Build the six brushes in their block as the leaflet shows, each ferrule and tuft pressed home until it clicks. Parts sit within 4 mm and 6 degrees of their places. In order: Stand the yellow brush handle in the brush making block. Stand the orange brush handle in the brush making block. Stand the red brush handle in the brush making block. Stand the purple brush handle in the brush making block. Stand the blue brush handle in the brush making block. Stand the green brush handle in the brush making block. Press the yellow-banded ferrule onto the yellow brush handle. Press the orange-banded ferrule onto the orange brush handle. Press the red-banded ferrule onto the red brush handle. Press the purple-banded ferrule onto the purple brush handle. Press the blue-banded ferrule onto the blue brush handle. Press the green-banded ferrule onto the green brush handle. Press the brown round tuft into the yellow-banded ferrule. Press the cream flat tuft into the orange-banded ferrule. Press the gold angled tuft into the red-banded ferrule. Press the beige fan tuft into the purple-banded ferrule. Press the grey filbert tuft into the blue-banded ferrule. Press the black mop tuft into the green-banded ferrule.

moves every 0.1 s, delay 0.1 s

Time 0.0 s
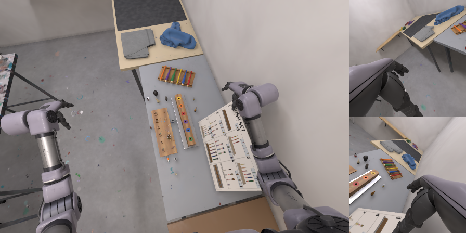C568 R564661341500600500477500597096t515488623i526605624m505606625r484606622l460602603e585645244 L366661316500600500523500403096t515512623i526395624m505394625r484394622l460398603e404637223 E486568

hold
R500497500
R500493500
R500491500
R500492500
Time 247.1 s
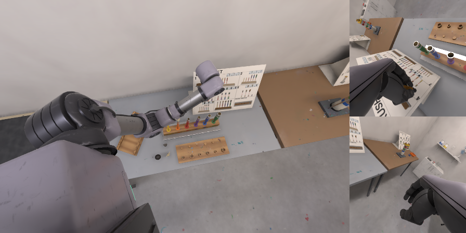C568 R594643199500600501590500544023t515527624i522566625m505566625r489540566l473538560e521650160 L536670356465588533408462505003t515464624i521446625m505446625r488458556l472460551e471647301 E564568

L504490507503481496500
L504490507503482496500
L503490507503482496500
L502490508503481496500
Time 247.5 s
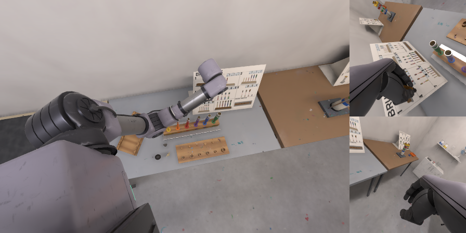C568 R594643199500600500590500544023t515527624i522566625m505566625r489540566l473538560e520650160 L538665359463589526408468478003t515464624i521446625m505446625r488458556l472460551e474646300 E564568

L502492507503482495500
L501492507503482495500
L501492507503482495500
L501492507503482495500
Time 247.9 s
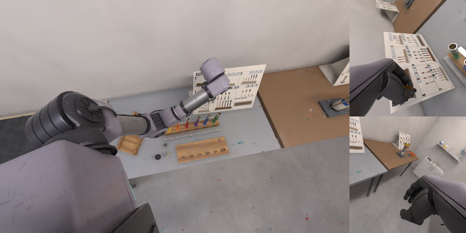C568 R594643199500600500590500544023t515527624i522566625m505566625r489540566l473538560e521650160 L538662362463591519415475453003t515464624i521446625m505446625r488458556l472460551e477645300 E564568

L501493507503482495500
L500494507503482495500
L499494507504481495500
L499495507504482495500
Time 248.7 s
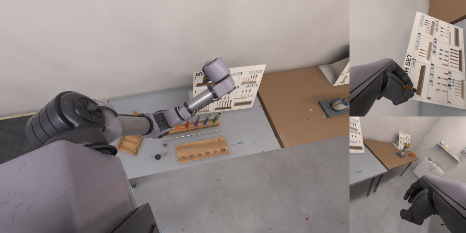C568 R594643199500600500590500544023t515527624i522566625m505566625r489540566l473538560e521650160 L538657367470595510449493414003t515464624i521446625m505446625r488458556l472460551e481644299 E564568

L499503503503486497500
L499502501502492498500
L500501500501497500500
hold
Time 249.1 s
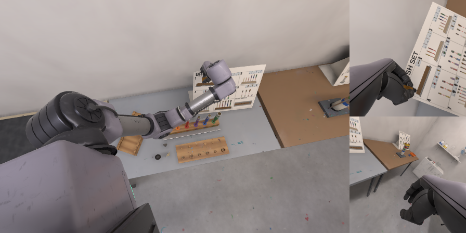C568 R594643199500600500590500544023t515527624i522566625m505566625r489540566l473538560e521650160 L538658368472596508464498407003t515464624i521446625m505446625r488458556l472460551e482644299 E564568

hold
hold
B500495504
B501485512
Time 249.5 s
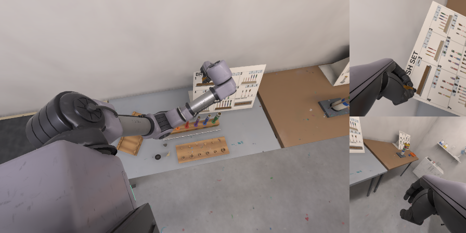C568 R594643199500600501590500544023t515527624i522566625m505566625r489540566l473538560e521650160 L538658368471595508465497407003t515464624i521446625m505446625r488458556l472460551e482644298 E564568

B502474522
B504463530
B505454537
B506446544
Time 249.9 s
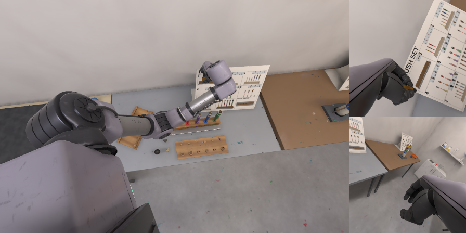C568 R600637195500600500589500545023t515527624i522566625m505566625r489540566l473538560e525643157 L541652364471595508465497406003t515464624i521446625m505446625r488458556l472460551e486637296 E564568

B507441549
B508435554
B508431558
B508430559
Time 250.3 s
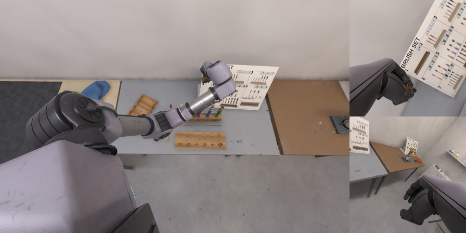C569 R600641196500600500589500545023t515527624i522566625m505566625r489540566l473538560e524648158 L540656364471595508466497406003t515464624i521446625m505446625r488458556l472460551e486642296 E564568

B508430558
B509432556
B508436552
Lt501485495i499510496r500499500l500499500 B507442548
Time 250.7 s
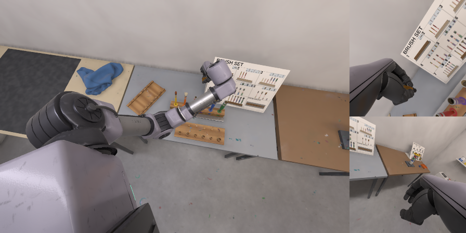C568 R597642195500600500589500545023t515527624i522566625m505566625r489540566l473538560e521648157 L538657363471596508466497406003t515464624i521446625m505446625r488458556l472460551e483642296 E564568

B505449543
B504457536
B503468527
B502477519
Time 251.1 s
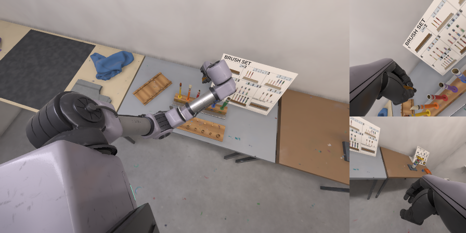C569 R598643194500600500590500544023t515527624i522566625m505566625r489540566l473538560e523649156 L540658363471595508465497406003t515465624i521446625m505446625r488457556l472459551e484643294 E564568

B501489510
hold
hold
hold
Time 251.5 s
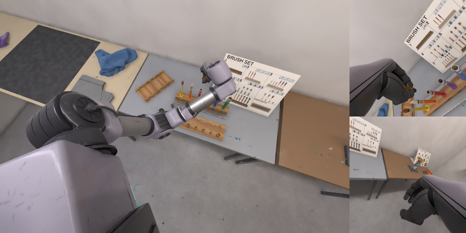C568 R598642197500600501590500544023t515527624i522566625m505566625r489540566l473538560e524648157 L540657366471595508465498406003t515465624i521446625m505446625r488457556l472459551e485642296 E564568

hold
L500500500
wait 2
L500501500
L500508499
L499517499
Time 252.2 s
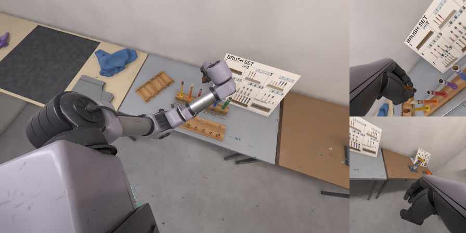C568 R598642197500600501590500544023t515527624i522566625m505566625r489540566l473538560e524648157 L540657366471595508465497406003t515465624i521446625m505446625r488457556l472459551e485642296 E564568

L499526498
L499531498
L500527499
L500520499
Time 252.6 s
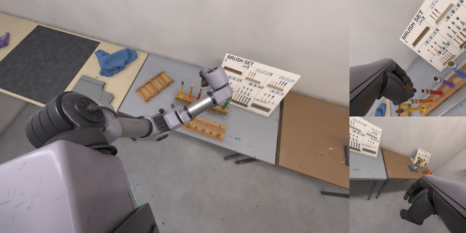C568 R598642197500600500590500544023t515527624i522566625m505566625r489540566l473538560e524648157 L540666365471595508465497406003t515465624i521446625m505446625r488457556l472459551e482644294 E564568

L501509500
L500503500
hold
hold
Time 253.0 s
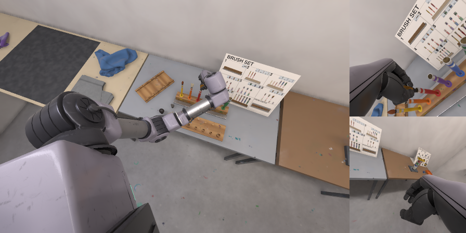C568 R598642197500600501590500544023t515527624i522566625m505566625r489540566l473538560e524648157 L540672365471595508465497406003t515465624i521446625m505446625r488457556l472459551e481645293 E564568

hold
L500501500500501500500
L500502500500502499500m500507497
L501502500500502499500
L501503501
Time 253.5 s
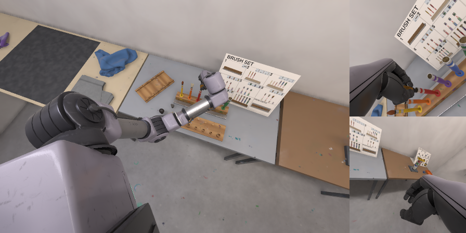C568 R598642197500600501590500544023t515527624i522566625m505566625r489540566l473538560e524648157 L540672365472596509463498407003t515465624i521446625m505446625r488457556l472459551e480645293 E564568

L501503501
L500503500
L500504500
L500505500
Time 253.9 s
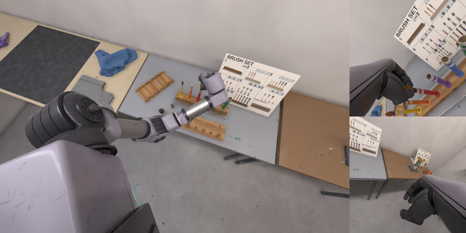C568 R598642197500600501590500544023t515527624i522566625m505566625r489540566l473538560e524648157 L540673365472596509463498407003t515465624i521446625m505446625r488457556l472459551e480645293 E564568

L500505500
L500504500
L500504500
L500505500
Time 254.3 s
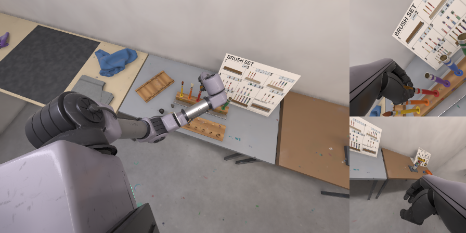C568 R598642197500600500590500544023t515527624i522566625m505566625r489540566l473538560e524648157 L540675365472596509463498407003t515465624i521446625m505446625r488457556l472459551e479645292 E564568

L500505500
hold
L499504499
L499500499
hold
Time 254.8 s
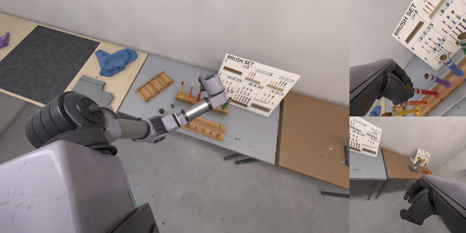C568 R598642197500600501590500544023t515527624i522566625m505566625r489540566l473538560e524648157 L540676365472596509463498407003t515465624i521446625m505446625r488457556l472459551e479646292 E564568

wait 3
L500501500
Lt501491497i500505498m500504498
Lt500499500i500501500m500501500
Lt500501500i500499500m500499500
hold
Lt500500499i500499500m500499500
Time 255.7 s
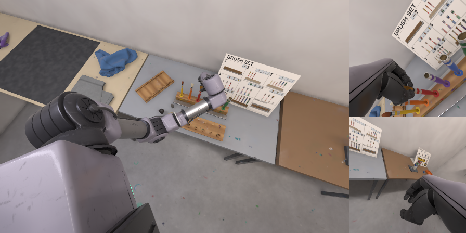C568 R598642197500600501590500544023t515527624i522566625m505566625r489540566l473538560e524648157 L540676365472596509463498407006t515466624i521445625m505445625r488457556l472459551e479645292 E564568

Lt500501500i500499500m500499500
Lt500504500i500495500m500495500
Lt500509500i501489499m500488499r500502504l500502504
Lt500511500i501488500m500487500r500501505l501503505
Lt500506500m500491500r500501505l501502506
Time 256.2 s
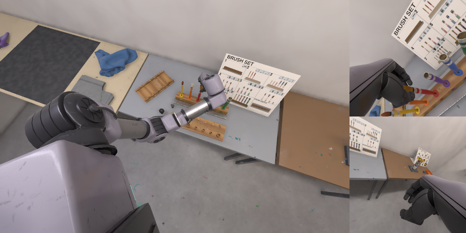C568 R598642197500600501590500544023t515527624i522566625m505566625r489540566l473538560e524648157 L540676365472596509463498407020t515472624i522438625m505437625r488458558l472461553e479645292 E564568

Lr500501506l500501505
Lt500498500
L500495500i500499500r500501504
L499485500l500500501
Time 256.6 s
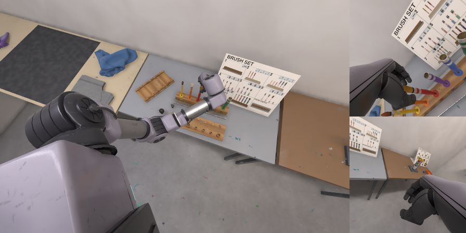C568 R598642197500600501590500544023t515527624i522566625m505566625r489540566l473538560e524648157 L540676365472596509463498407030t515476624i522432625m505431625r489460565l473462559e479646292 E564568

L499476500
L500472500
L496474498500498499500
L488481493500495498500
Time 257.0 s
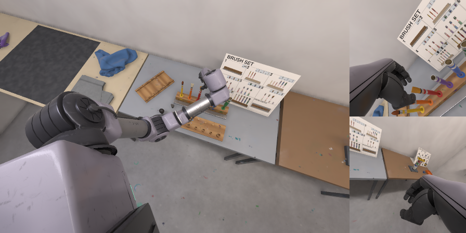C568 R598642197500600501590500544023t515527624i522566625m505566625r489540566l473538560e524648157 L540666365473596509463498407029t515475624i522431625m505431625r489460566l473462559e480645293 E564568

L478493488500490497500
L467505481500486495500
L461515478500484494500
L458523478500483494500
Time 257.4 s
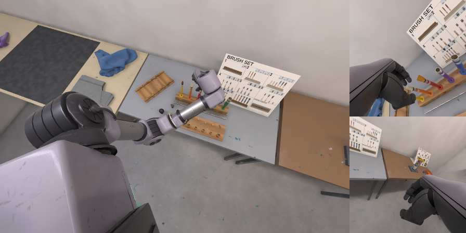C568 R598642197500600501590500544023t515527624i522566625m505566625r489540566l473538560e524648157 L529665359478597505478500402029t515475624i522431625m505431625r489460566l473462559e475647290 E564568

L459529480501483494500
L460534481501483494500
L462537483500484494500
L463540484500484494500
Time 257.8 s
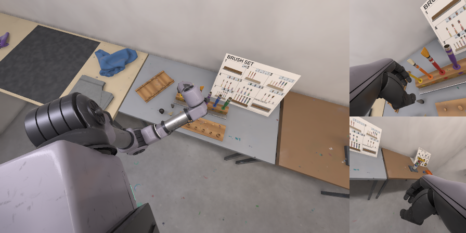C568 R598642197500600501590500544023t515527624i522566625m505566625r489540566l473538560e524648157 L513677350486599502502502400029t515475624i522431625m505431625r489460566l473462559e458653281 E564568

L465542487500484494500
L468545488500483494500
L472544491500484495500
L479540494500486495500
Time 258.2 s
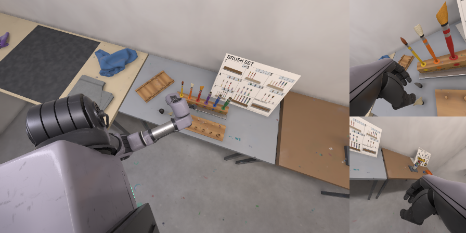C568 R598642197500600501590500544023t515527624i522566625m505566625r489540566l473538560e524648157 L499695345495600500526501403029t515475624i522431625m505431625r489460566l473462559e442653274 E564568

L486532497501489496500
L492524498501493497500
L496516499
L498507499500499500500
